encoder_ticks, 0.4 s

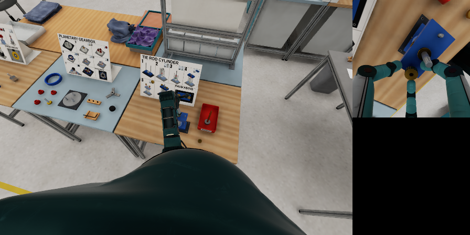R joints -19 21 80 -11 -62 -163, 550 141 959, 1 0 -100, -100 -6 -1, 41, tips 0 -29 152, 25 14 152, -25 15 152. Torso joints 842. Base. Camera 95 14 1720, 48 11 -87, 21 -98 0
1832,2290,2961,1918,1337,195,41,0,-29,152,25,14,152,-25,15,152,842,0,0,2048

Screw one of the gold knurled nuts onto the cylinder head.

1832,2290,2961,1918,1337,196,17,0,-18,152,15,9,152,-14,8,152,842,0,0,2048
